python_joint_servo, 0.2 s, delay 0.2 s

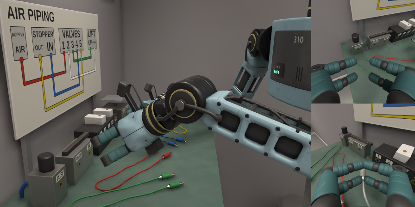R joints 1 28 -16 118 31 -40 88, 553 -133 95, 81 46 -36, 49 -87 0, 0, tips 19 -4 109, 19 6 110, -19 10 110, -19 -9 110. L joints 37 50 -35 106 64 -51 88, 599 171 152, 65 -50 -58, -61 -79 1, 22, tips 19 19 109, 19 -19 109, -19 -19 109, -19 19 109. Torso joints 706. Base. Camera 561 695 380, -11 -96 -25, -99 11 0
right.servo_j([0.025, 0.491, -0.281, 2.067, 0.547, -0.702, 1.530])
right.gripper.move(0.000)
right.move_thumb(0.019, -0.004, 0.109)
right.move_index(0.019, 0.006, 0.110)
right.move_middle(-0.019, 0.010, 0.110)
right.move_ring(-0.019, -0.009, 0.110)
left.servo_j([0.644, 0.875, -0.610, 1.856, 1.109, -0.895, 1.542])
left.gripper.move(0.022)
left.move_thumb(0.019, 0.019, 0.109)
left.move_index(0.019, -0.019, 0.109)
left.move_middle(-0.019, -0.019, 0.109)
left.move_ring(-0.019, 0.019, 0.109)
torso.move(0.706)
base.move(0.000, 0.000, 0.000)

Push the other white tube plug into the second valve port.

right.servo_j([-0.072, -0.035, -0.234, 2.017, -0.317, -0.817, 1.831])
right.move_thumb(0.019, 0.005, 0.103)
right.move_index(0.019, -0.008, 0.098)
right.move_middle(-0.019, -0.004, 0.099)
right.move_ring(-0.019, 0.005, 0.098)
left.servo_j([0.644, 0.875, -0.610, 1.855, 1.108, -0.894, 1.542])
left.move_ring(-0.019, 0.020, 0.109)
